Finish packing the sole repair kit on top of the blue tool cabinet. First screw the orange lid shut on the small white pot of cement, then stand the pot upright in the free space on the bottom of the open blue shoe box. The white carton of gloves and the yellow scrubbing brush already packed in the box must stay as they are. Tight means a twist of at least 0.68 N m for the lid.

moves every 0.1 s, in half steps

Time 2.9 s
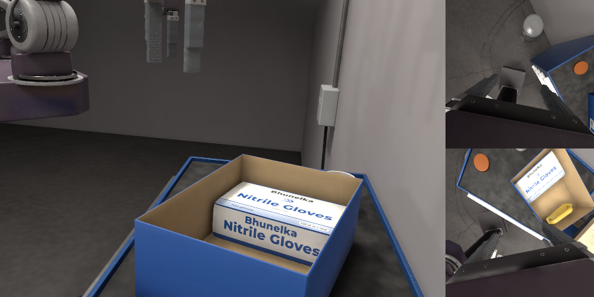C518 R477522423500600500559500419110e426443460 L455530553500600500559500419110e392452551

R497498501 L497498501
R505502504
R516508510499504497500 L497500501
R534518518496508492500
R556530528495512490500
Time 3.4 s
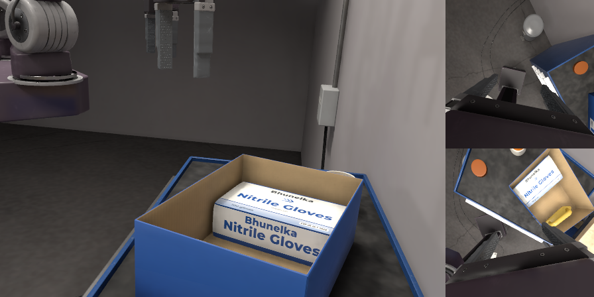C518 R483525426503600498555497417110e427444460 L455530552500600500559500419110e392452551

R577540535496516488500
R589548542497520484500
R595552544498524482500
R594552546498526480500
R594550546501526479500
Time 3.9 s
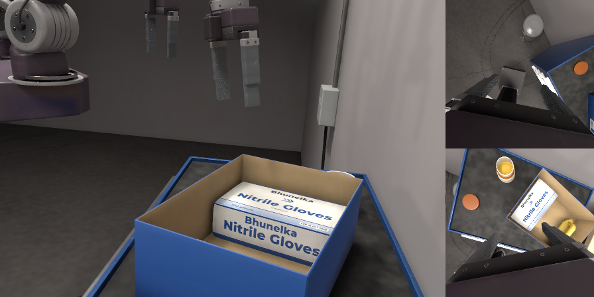C518 R507539436515599493536488407110e439449461 L455530552500600500559500419110e392452551

R595550548503526478500
R596550546506528477500
R596552546508530477500
R595552544510528478500
R591552542512528479500
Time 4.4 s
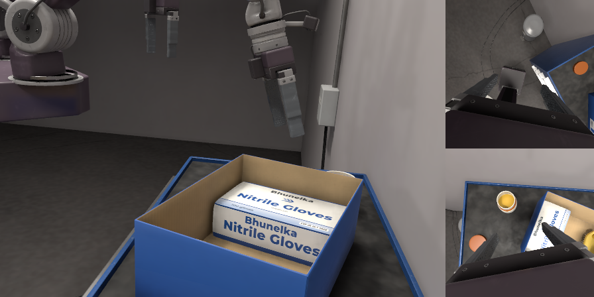C518 R533553448531595493508490401110e454459464 L455530553500600500559500419110e392452551

R582554537511524481500
R573558534510520484500
R562556528509518486500
R553552523507514487500
R541540516506510489500
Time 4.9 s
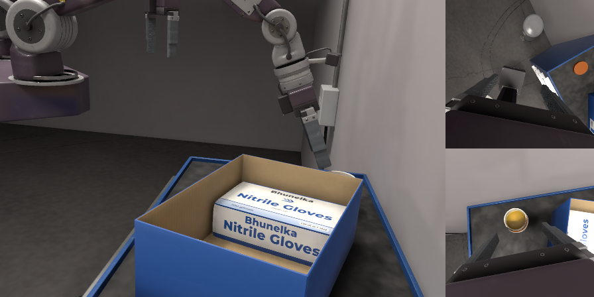C518 R551569456540592494491498400110e467475466 L455530553500600500559500419110e392452551

R526526509505506493500
R511512504
R501502503501502498500
R497498501
hold
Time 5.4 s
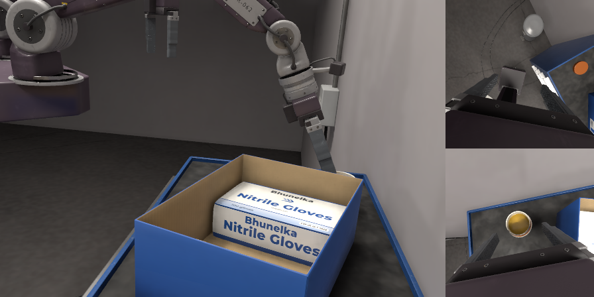C518 R554572457541591495488500401110e470479467 L455530553500600500559500419110e392452551

hold
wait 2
R496494501
R494494500
hold
hold
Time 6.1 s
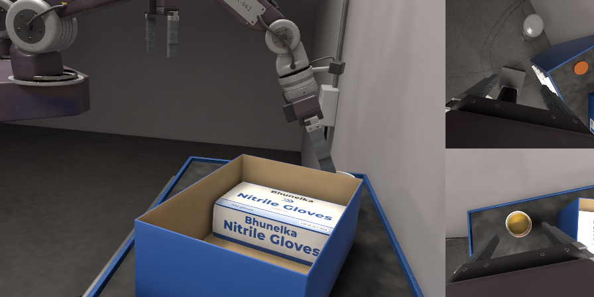C518 R554571457542591495488500401110e469479467 L455530553500600500559500419110e392452551

R498500499
R502506501
R506516500
R513528500
R518542498
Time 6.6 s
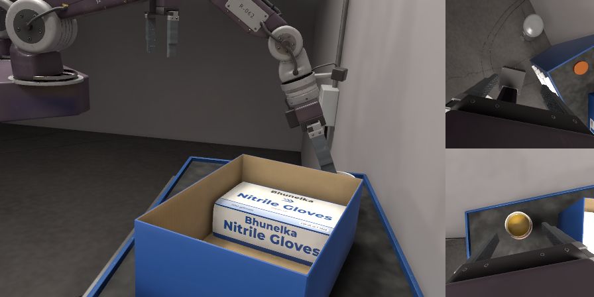C518 R556575457541591495488500401110e471483467 L455530553500600500559500419110e392452551

R522550497
R524552498501500498495
R522548499
R517540500499500497492
R511526500
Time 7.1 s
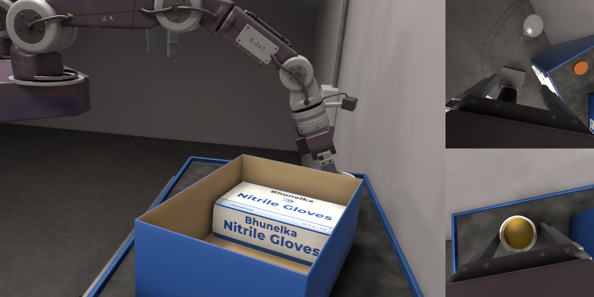C518 R562589456541591495488500401102e476500466 L455531553500600500559500419110e392452551

R504514499
hold
hold
R498496499
R498498499500500500460
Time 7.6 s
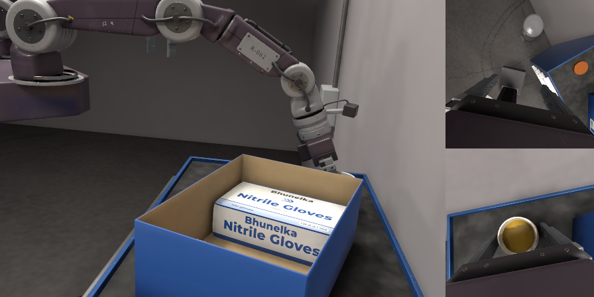C518 R563591456542591494488499401102e476503466 L455530553500600500559500419110e392452551

R497498501500500500460
R496496501500500500460
R496496501500500500490
R496496501500500500490
R496496501500500500490
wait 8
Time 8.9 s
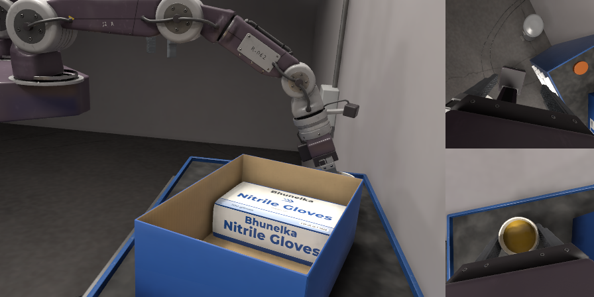C518 R563591456542591494488499401081e477503466 L455530553500600500559500419110e392452551

R493490502
R486484504
R473480505501498498500
R454480509
R431482514
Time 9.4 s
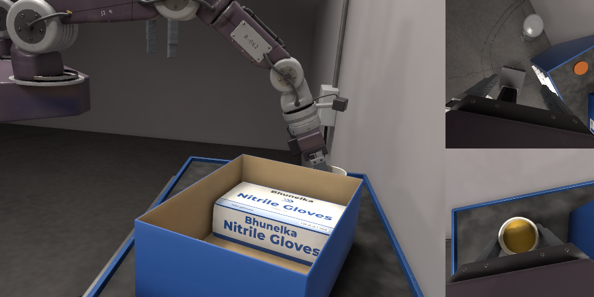C518 R557588457543590495489500401081e475493466 L455531553500600500559500419110e392452551

R412488520499498502500
R405494522
R405496522501498503500
R405498522501498503500
R404500519499498502500
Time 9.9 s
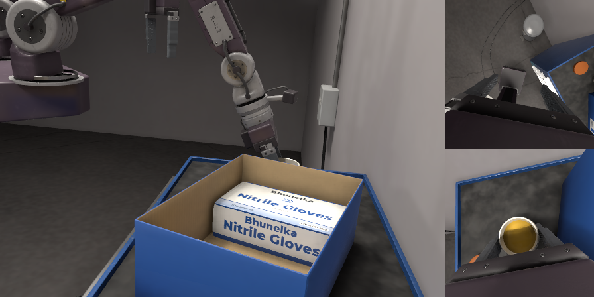C518 R532587463543590496491500400081e467474468 L455531553500600500559500419110e392452551

R404502521499496502500
R405502524499496502500
R407502525501496503500
R407502523501496503500
R412502520499496502500
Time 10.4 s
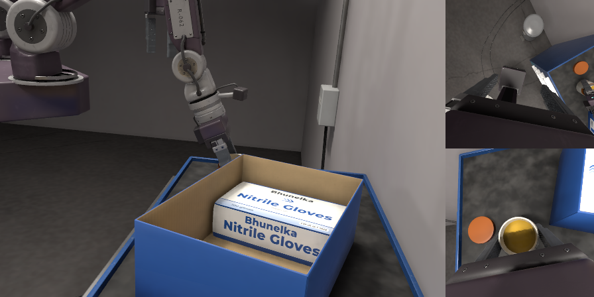C518 R508588468543590497494500400081e461466471 L455530553500600500559500419110e392452551

R422504517500496500500
R440508513
R461512510501498503500
R479510505499498502500
R490506503
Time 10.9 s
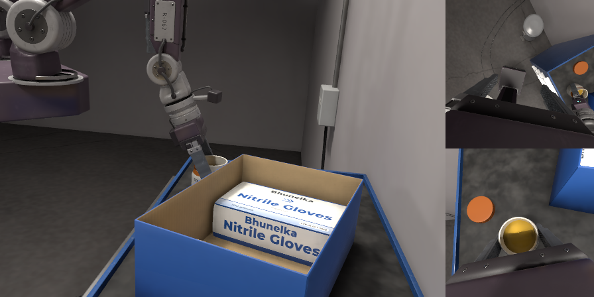C518 R497591471542591498496499400081e461465472 L455531553500600500559500419110e392452551

R496502501
hold
hold
R497498501500500500529
hold
hold
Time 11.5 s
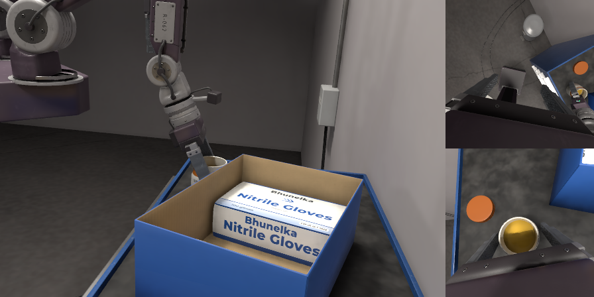C518 R497591471542591498496499400110e462466472 L455530553500600500559500419110e392452551

hold
R496492499 L499504496499504496500
R494482500 L504512482501510492500
R491460501 L511526462502518484500
R489434500 L519544439500528475500
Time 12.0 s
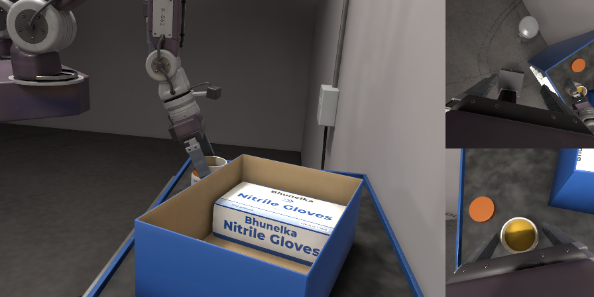C518 R496587471542591498496499400110e458462472 L457534548506600500553497415110e390451549

R489420500497494501500 L526556426499536468500
R494420504494484504500 L528560421500540464500
R502438511489468507500 L527558423500538464500
R514464520482450510500 L526550431499532468500
R522482522476438513500 L524546436499530472500
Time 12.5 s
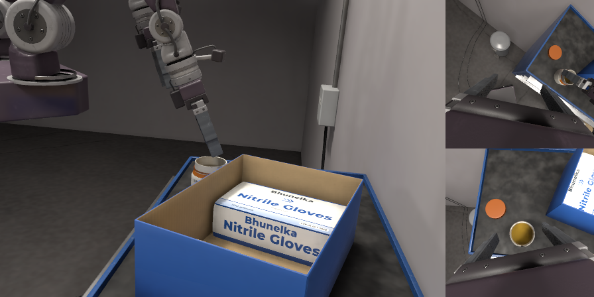C518 R496570473538592500520492402110e443450474 L464549529534594494520487403110e389451543

R528486529473424516500 L528550433500530470500
R532488535473408518500 L531556424498534463500
R536492538474398519500 L529560417499534461500
R537496538474394519500 L528560414499534461500
R538500537478392515500 L527558410499532461500
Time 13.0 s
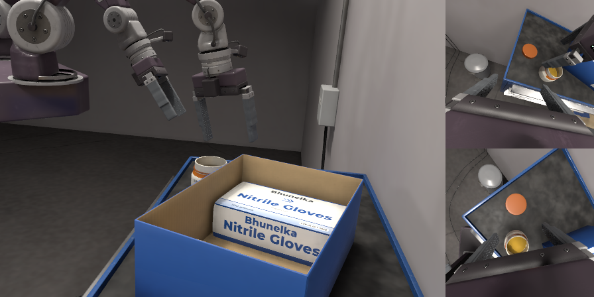C518 R505568482521598501588482455110e449454478 L473565508557580481486487402110e398459534

R536504536482392515500 L525558409497530461500
R536510536485394514500 L526556414499528461500
R535518533487398512500 L529550417498526463500
R532534530492408512500 L531542422497522465500
R527550526494420511500 L532536426498520470500
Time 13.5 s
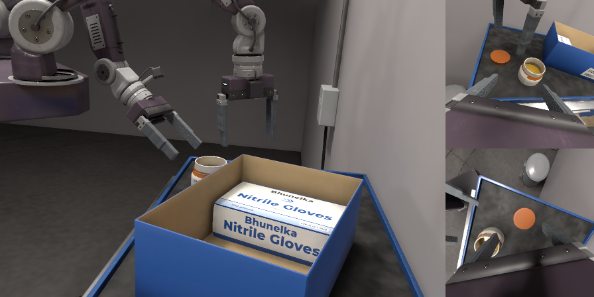C518 R516573490505600501587495548110e461466483 L481580485573558464459495409110e409481521

R520548522497440508500 L527528442497514478500
R512536515501462504500 L518518460499510485500
R504518508499482502500 L508506477499506491500
R497504503500494500500 L501500492499502496500
hold
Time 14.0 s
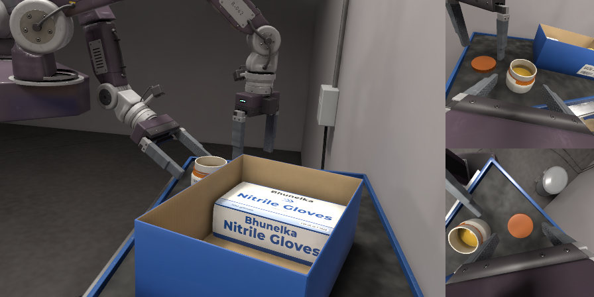C518 R519581494499600500567500574110e468476485 L486584476576549458452500412110e411492517

hold
hold
hold
R500500500
R500500500 L496496501
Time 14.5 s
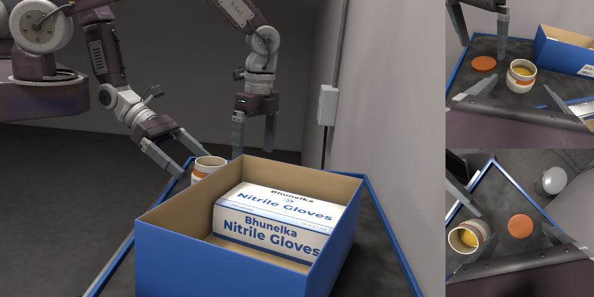C518 R519581494500600500567500574110e468476485 L486584476577549458452500412110e411492517

hold
hold
hold
R497506501 L497498501
R497516503500500500493
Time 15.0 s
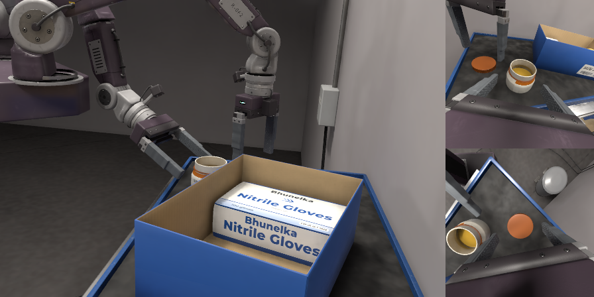C518 R519583494500600500567500574110e468477485 L486584476577549458452500412110e411492517

R498530506
R498540506501498498486
R497540503
R497534501500500500497
R497522501
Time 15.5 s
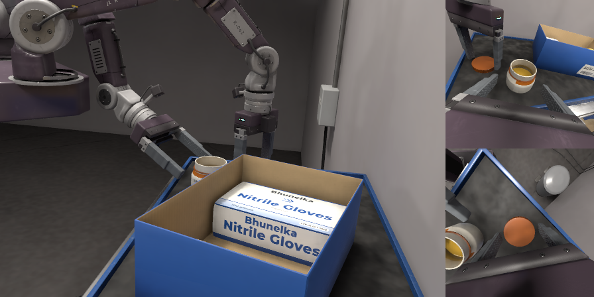C518 R519593494499600501567500574093e471483486 L486584476577549458452500412110e411492517

R496514501
hold
hold
hold
R498498499499500497460
R498498499499500497460
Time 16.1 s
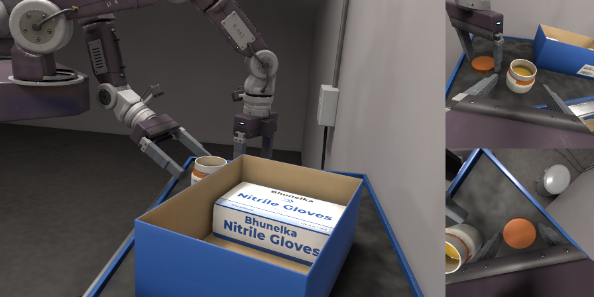C518 R519594494500600500567500574093e471485486 L486584476577549458452500412110e411492517

R497498501500500500460
R497498501500500500460
R497498501500500500490
R496498501500500500490
R496498501500500500490
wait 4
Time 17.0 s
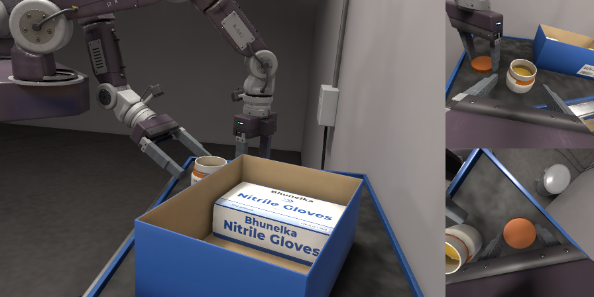C518 R519594494500600500567500574076e471485486 L486584476577549458452500412110e411492517

R498488499
R494476498
R488454492
R478434484500504500500
R465422473500506500500
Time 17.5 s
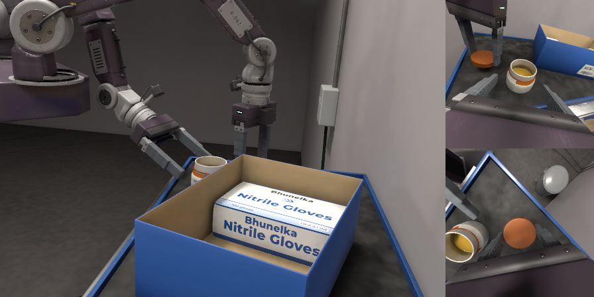C518 R517586493501600500568499574076e468477485 L486584476577549458452500412110e411492517

R453422460499508502500
R441438450499512502500
R432458440499514502500
R428478434499516502500
R429492435499518502500
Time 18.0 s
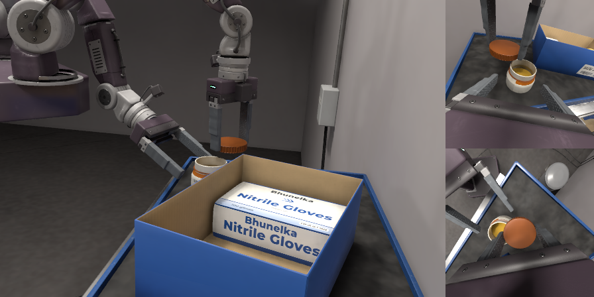C518 R502572479501600501575498566076e456459477 L486584476577549458452500412110e411492517

R442502448499516502500
R457506466499512504500
R476508483
R489506494498502499500
R496506499
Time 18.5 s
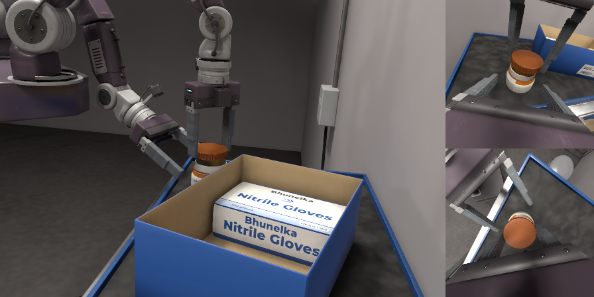C518 R493573470500600500581500559076e452456472 L486584476577549458452500412110e411492517

hold
R497502501
R497500501500500500500
hold
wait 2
R499500502
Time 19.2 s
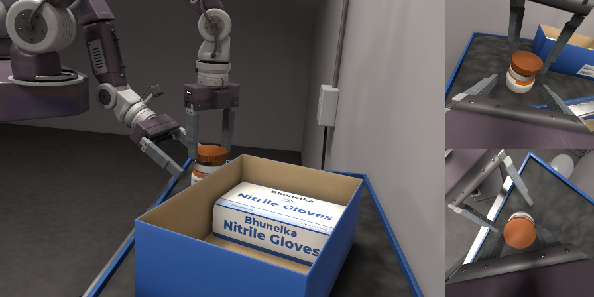C518 R493574470500600500581500559076e453457472 L486584476577549458452500412110e411492517

R501504503
R501506503
R501506503
R501506503
R499506502
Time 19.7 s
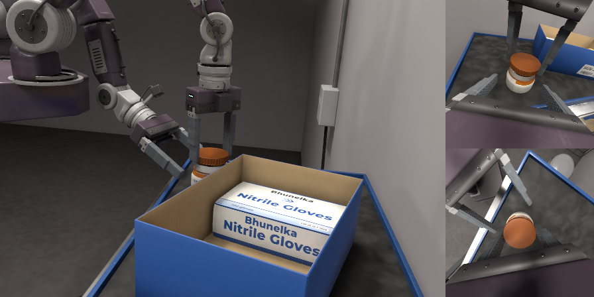C518 R494576471500600500581500559076e454458473 L486584476577549458452500412110e411492517

R497506501
R498506499
R498506499
R497506501
R497508501
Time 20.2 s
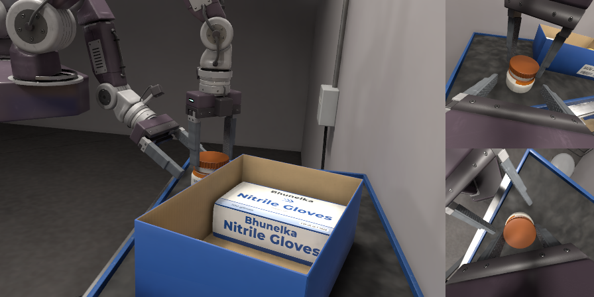C518 R494578471500600500581500559076e456459473 L486584476577549458452500412110e411492517

R497508501
R497506501
hold
hold
hold
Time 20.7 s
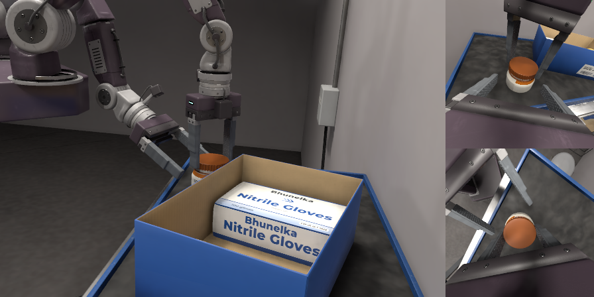C518 R494579471500600500581500559076e456460473 L486584476577549458452500412110e411492517

L506504496
L514508490500500500496
L522516485
L528522480500500500490
L533522480
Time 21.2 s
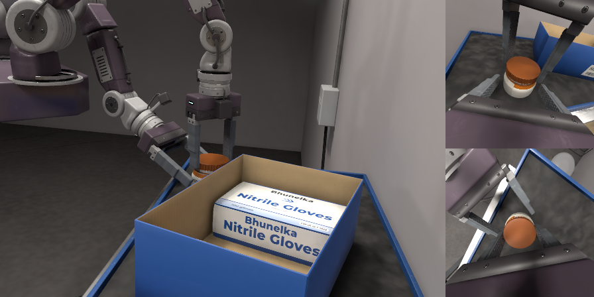C518 R494579471500600500581500559076e456460473 L492588472577549458452500412100e412498516

L529518483
L521512488
L513508492
L506504496
L500500500500500500503
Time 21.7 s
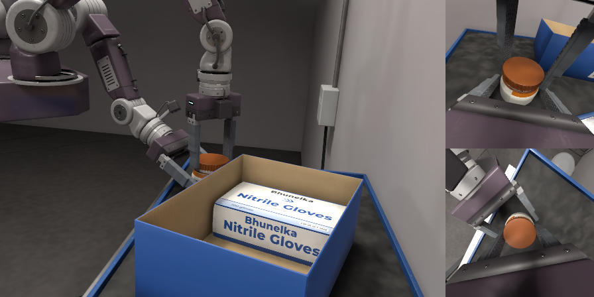C518 R494579471500600500581500559076e456460473 L496591469577549458452500412100e413505515

hold
L497498501500500500460
L497498501498500499460
L498498499498500499460
L499498502500500500460
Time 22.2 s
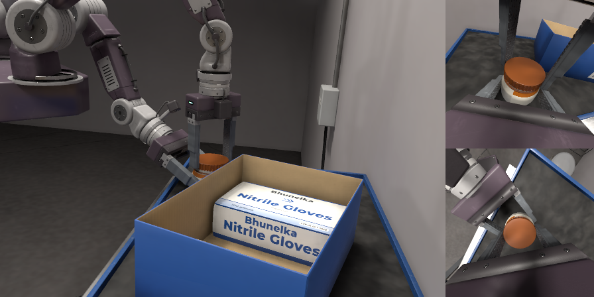C518 R494579471500600500581500559076e456460473 L496591469577548458452499412082e413505515

L499498497500502500490
L499498497501502498490
L499498497501500498490
hold
hold
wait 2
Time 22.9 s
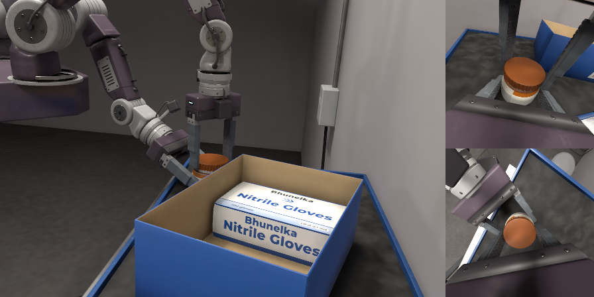C518 R494579471500600500581500559076e456460472 L496591469577548458452499412082e413505515

R499504502500528500500
R499504502500558500500
R499504502500584500500
R499504502500602500500
R499502502500612500500
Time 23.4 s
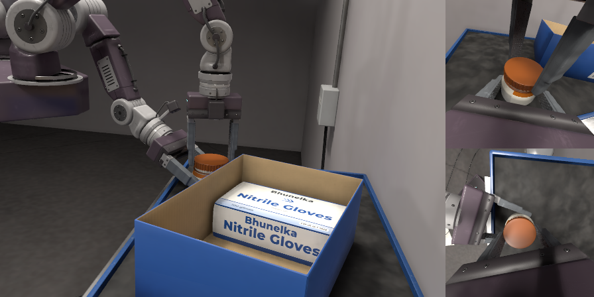C518 R494580471500600500600500505076e456460472 L496591469577548458452499412082e413505515

R499502502500614500500
R497502503500614500500
R497502503501612498500
R497502503501612498500
R497502503502614501500 L498498499502502501500
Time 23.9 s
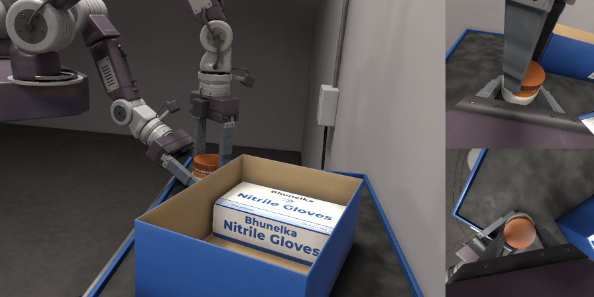C518 R494580471500600499555499416076e456460473 L497591469577548458452499412082e413505515

R497502503502614501500
R497502503500614500500
R497502503500614500500
R497502503500614500500
R497502503500614500500
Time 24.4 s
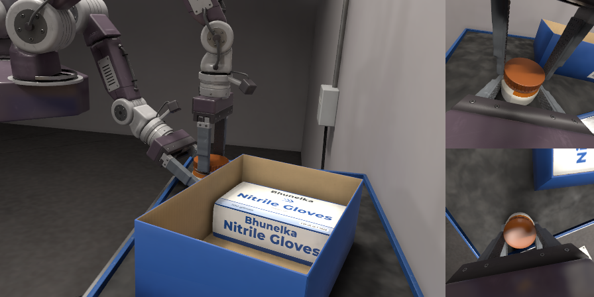C518 R495580471500600500455499411076e457460472 L496591469576548457451499413082e413505516

R497502503500614500500
R497502503500614500500
R499502504500614500500
R499502504500614500500
R499502504500614500500
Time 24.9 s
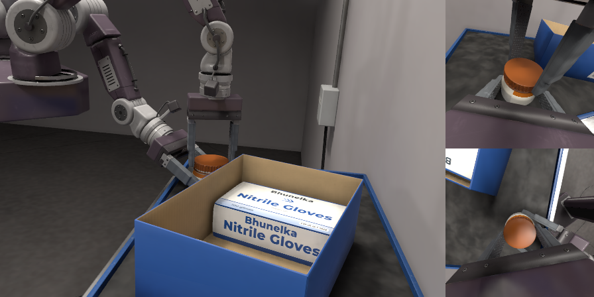C518 R495580470499600500400499495076e457460472 L497591469576548457452499413082e413505516

R499502504500614500500
R497502503500610500500
R499502504500590500500
R499502504500568500500
R499502504500548500500
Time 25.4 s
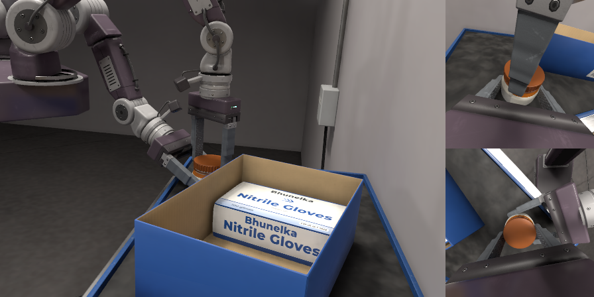C518 R494580470500600500430500571076e457460472 L496591469575549456450499414082e414505516

R499502504500534500500
R499502504500522500500
hold
R499502504500512500500
hold
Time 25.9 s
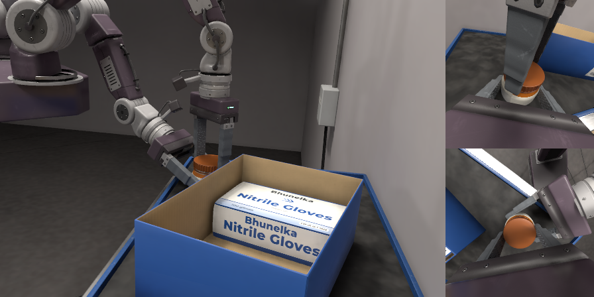C518 R494580470500600500439500579076e457460472 L496591469575549455449499414082e414505517

hold
R497498501500500500500 L497498501500500500500
hold
hold
hold
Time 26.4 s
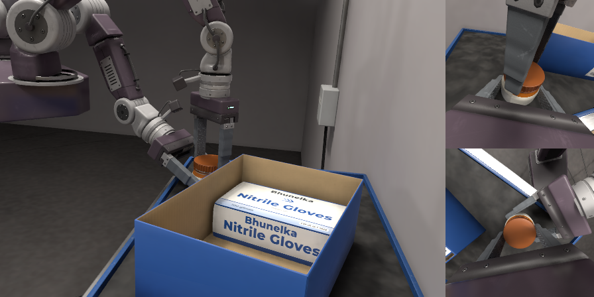C518 R494580470500600500439500579076e457460472 L496591469575549455449499414082e414505517

R497498501500500500519 L497498501500500500522
hold
hold
hold
hold
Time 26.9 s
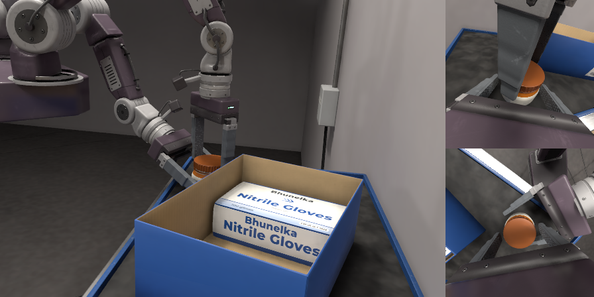C518 R494580470499600500439500579095e457460472 L497591469575549455449499414104e414505517

R497500501500496500500 L490496503500496500500
R497500501500482500500 L480492508502494501500
R497498501500450500500 L459486522502494501500
R497498501501416498500 L439480534503498503504
R497498501501398498500 L440470549504498508500
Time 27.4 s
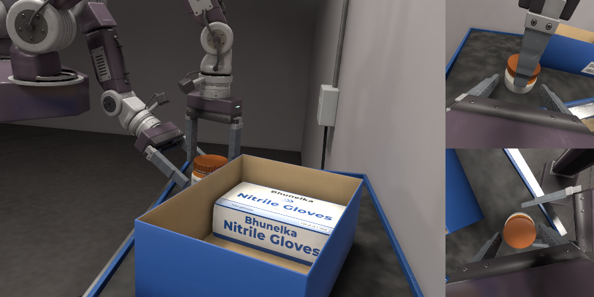C518 R495580471500600500410500544095e457460473 L487588475575551458452500412105e412497516

R497496501500390500500 L453462562506494513503
R497496501500388500500 L475450572510490518500
R497496501500388500500 L498442580513486524500
R497498501500388500500 L507436583512484527500
R497498501500388500500 L509432584512484527503
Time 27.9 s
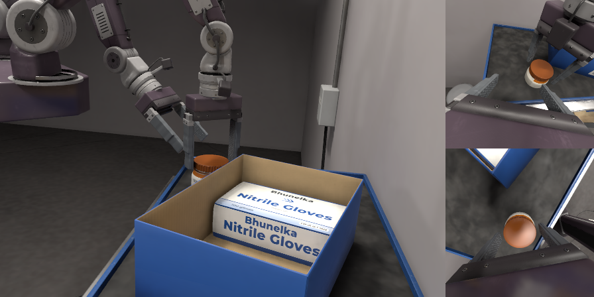C518 R495580471500600500417500444095e457460473 L484574495568568472462499408107e408475526

R497498501499394497500 L509432584512484527500
R498498499497402490504 L510436582512484527500
R500498500494420481500 L506448568509486522500
R504498499493442470500 L502464547505490515500
R504500499494456464500 L502480530504494508500
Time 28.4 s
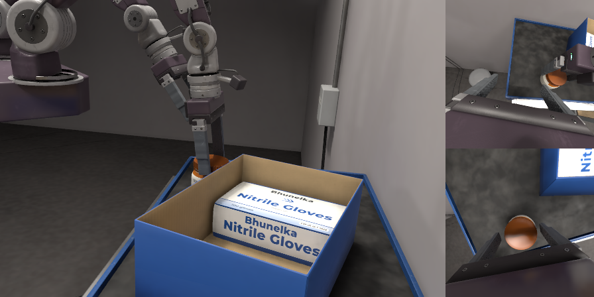C518 R496580471517599499478503403099e454458473 L486561511556581484472500404110e402463535

R504500499492464463500 L501490515501498503500
R502500501490472469500
R501498503493482477503
R500498500496492488500
R499498502
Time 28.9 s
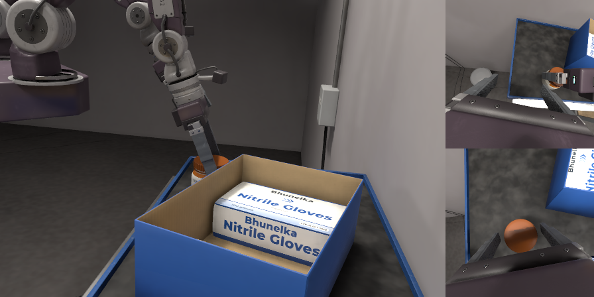C518 R496581471537593498496499400102e452456473 L486560512555582484473500404110e402462536

R497498501500500500496
hold
hold
R497498501
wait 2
R497498501500500500460
R497498501500500500460
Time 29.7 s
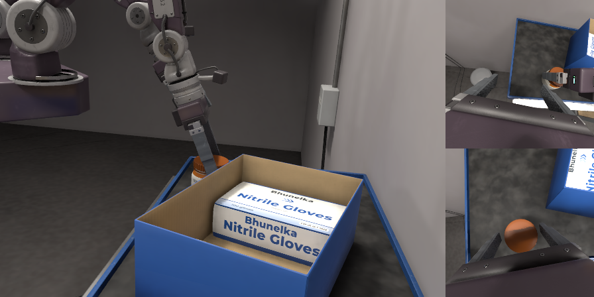C518 R496581471537593498496500400093e452456473 L486560512555582484473500404110e402462536

R497498501501500498460
R497498501501500498490
R498498499500500500490
R498498499500500500490
R497498501
